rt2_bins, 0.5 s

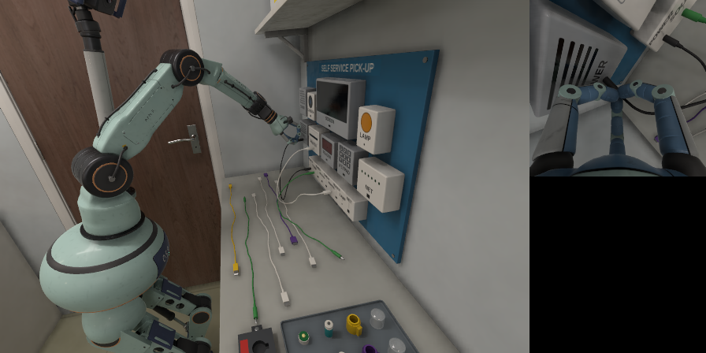R 619 358 213, 68 -1 -73, -73 2 -68, 0, tips 0 -7 130, 9 3 135, -8 3 135. Base. Camera 319 -678 539, 12 90 -42, 98 -17 -9

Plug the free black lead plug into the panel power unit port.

0 122 128 128 128 128 128 255 128 126 130 131 130 131 125 130 131 128 128 128
